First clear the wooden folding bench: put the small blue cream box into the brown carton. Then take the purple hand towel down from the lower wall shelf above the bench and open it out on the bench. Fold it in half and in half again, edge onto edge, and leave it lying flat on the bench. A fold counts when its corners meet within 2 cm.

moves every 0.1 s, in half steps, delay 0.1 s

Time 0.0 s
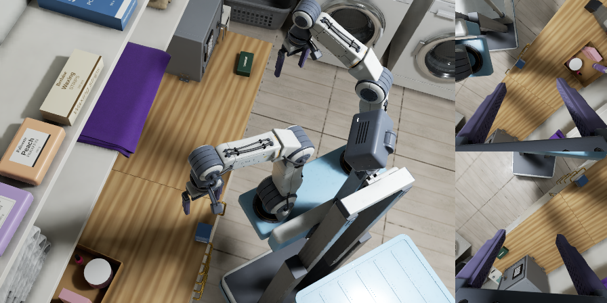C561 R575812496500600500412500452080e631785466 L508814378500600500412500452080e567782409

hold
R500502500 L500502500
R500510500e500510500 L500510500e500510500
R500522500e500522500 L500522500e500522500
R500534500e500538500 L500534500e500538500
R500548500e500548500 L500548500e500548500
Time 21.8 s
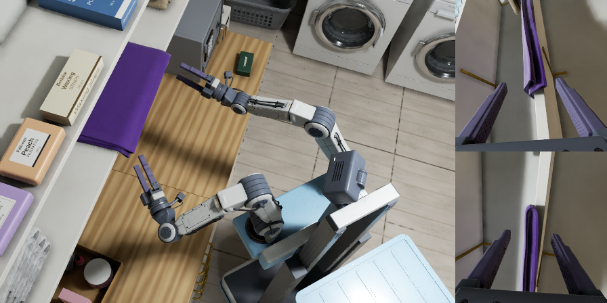C561 R483858527410482539483598505064e608852473 L456860435454482587475597507078e548841402

R427484540 L455486584
R436488531498500494500 L462486573
R458492520 L475490548
R478496509 L487494525
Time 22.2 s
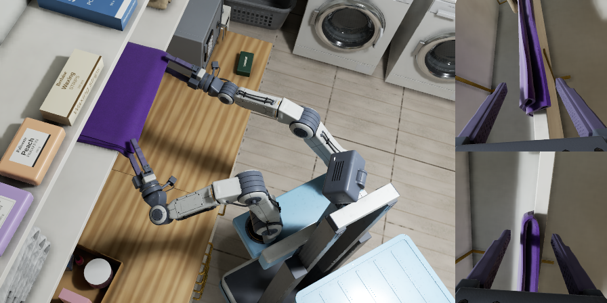C561 R471855534409488540488599503064e596864479 L448857449454482587475597507078e545842406

hold
R498500501500500500460 L499498503500500500460
R500500500500500500460 L501500502500500500460
R500500500500500500460 L501500502500500500460
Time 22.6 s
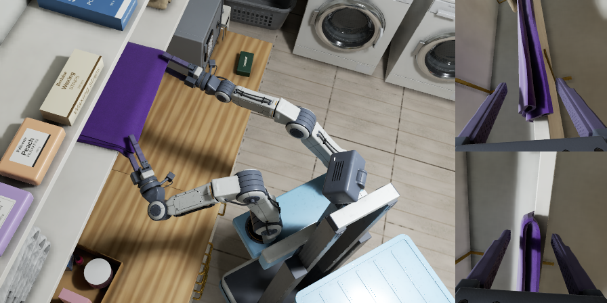C561 R470855534409488540488599503049e595865479 L447857450454482587475597507063e544842406

R500498500500500500466 L500500500500500500460
L500500500500500500490
L500500500500500500490
L500502500500500500492
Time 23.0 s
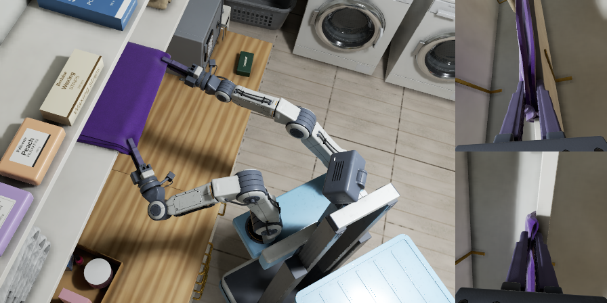C561 R470854534409487540488599504009e595865479 L448857450454482587475597507022e544842406

L500500500500500500490
L500502500500500500494
L500500500500500500493
L500500500500500500495
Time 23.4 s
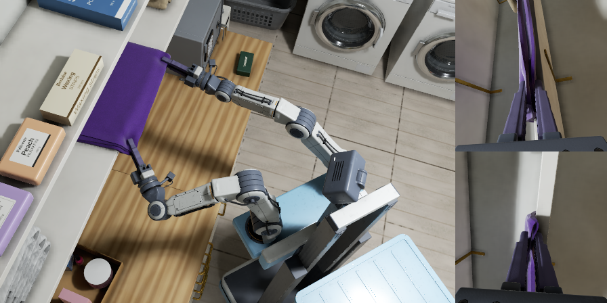C561 R470854534409487539488599504009e595865479 L448857450454481587475596507011e544842406

L498502501499500498495
L498502501499500498495
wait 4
R532510496496502487500 L530502497495500477500
R567516493491504473500 L566504496488500456500
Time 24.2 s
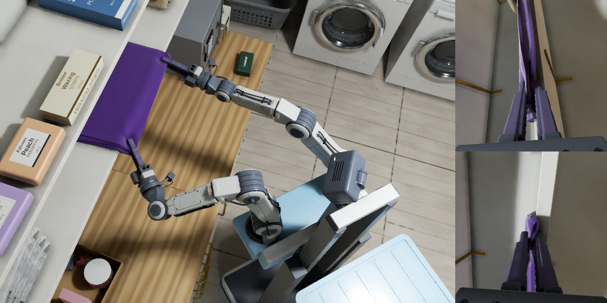C561 R470854534409488540488599503009e596864479 L448857450454482587475597507010e545842406

R600522491488506464500 L599510495482500438500
R612528496490506461500 L613518498479498433500
R609538501488506456500 L606532502478498431500
R608548509488506449500 L597542509477500430500
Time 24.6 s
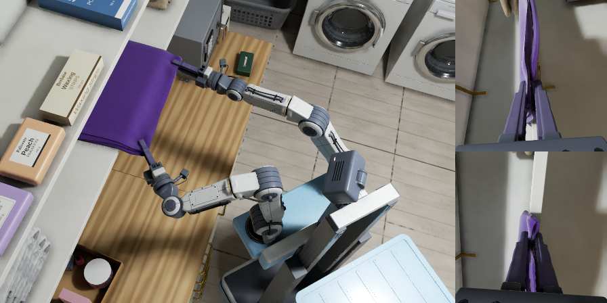C561 R484858533409505542505600499009e610852474 L462859450452504588506600499010e565838410

R606558516486508442500 L590552513479500427500
R605570521484508438500 L588560518479500427500
R603580528484508436500 L591570523478500425500
R599590533482506438500 L593580527478500425500
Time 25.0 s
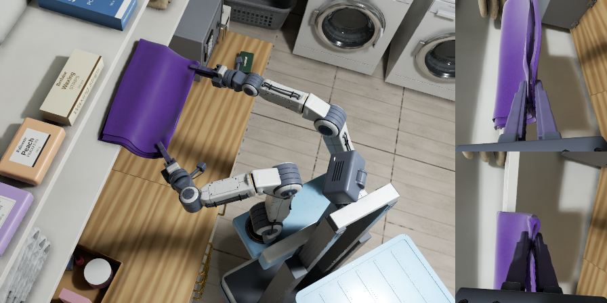C561 R500867535417534544534594491009e618847473 L476867452458531586542590488010e575838412

R582598539484504442500 L584588532477500423500
R564604542485502448500 L570596536479500427500
R537608549489502459500 L545602542482500437500
R511612553493502471500 L518610549486500450500
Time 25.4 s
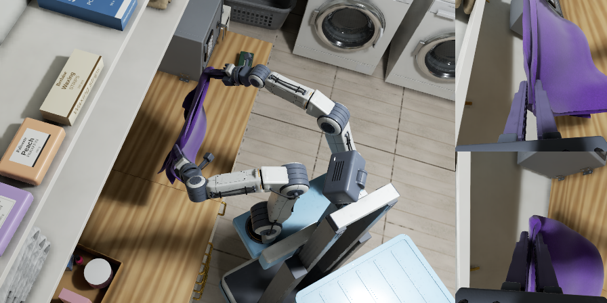C561 R513882541432561541560578483009e617848477 L489881458476554581573565479010e577838411

R486610555496502482500 L490612554488500464500
R467608555499502490500 L468612557491500473500
R455604556 L453610557493500479500
R451604556501502497500 L446608559495500483500
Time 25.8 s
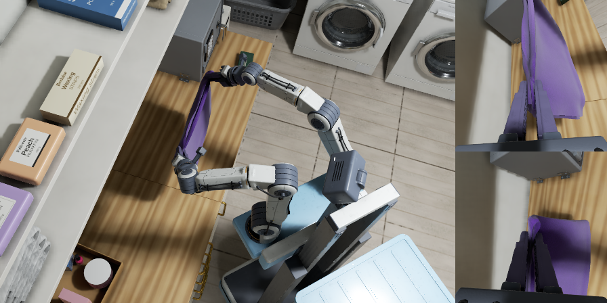C561 R511898549439568540567572480009e611853482 L489896465487562577584548476010e568838411

R449602556 L443608558495500485500
R448602554501502497500 L443608558496498487500
R448602554 L441608559498498486500
R449596552 L444604556498498486500
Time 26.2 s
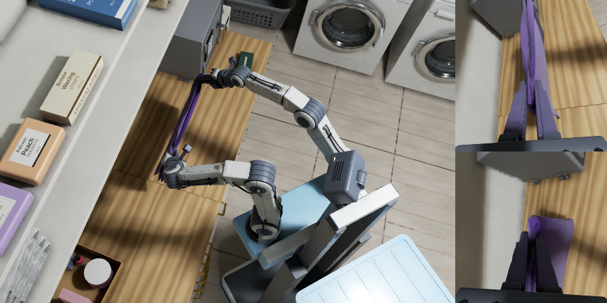C561 R503914557440569541568571480009e602864489 L480913474493565575588540474010e551840414

R464570537 L458578541
R480540521
hold
hold
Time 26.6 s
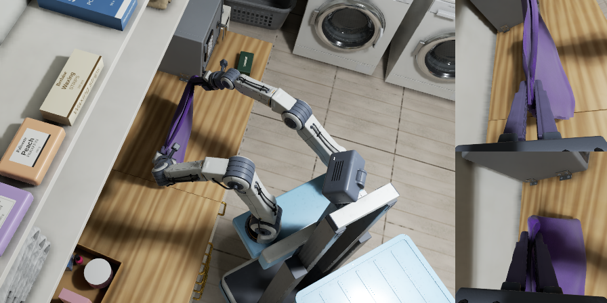C561 R497927564440569542568571480009e594876495 L473927481496566575590535474010e536846419

hold
L500500500
hold
hold
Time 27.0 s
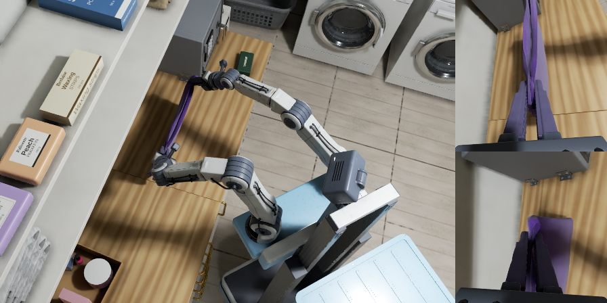C561 R496927564440569542568571480009e594876495 L473927482496566575590535474010e536846419

hold
hold
hold
hold
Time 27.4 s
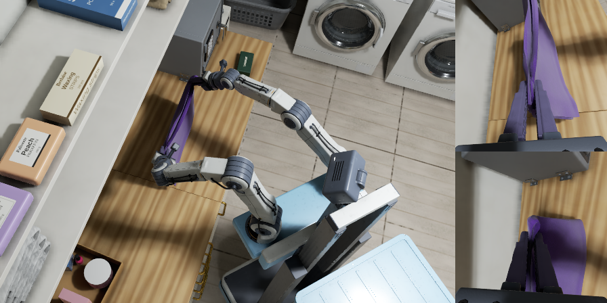C561 R496927564440569542568571480009e594876495 L473927482496566575590535474010e536846419

hold
hold
hold
hold
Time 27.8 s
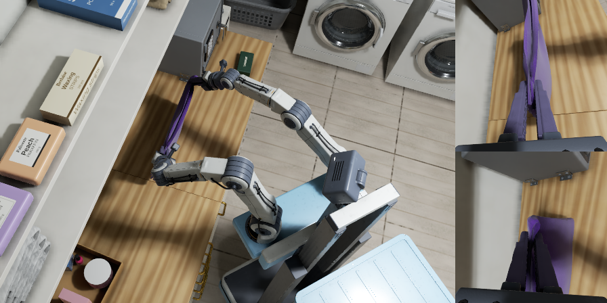C561 R496927564440569542568571480009e594876495 L473927482496566575590535474010e536846419

hold
hold
hold
hold
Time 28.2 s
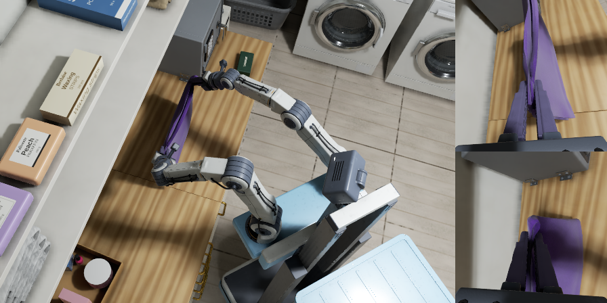C561 R496927564440569542568571480009e594876495 L473927482496566575590535474010e536846419

hold
hold
hold
hold
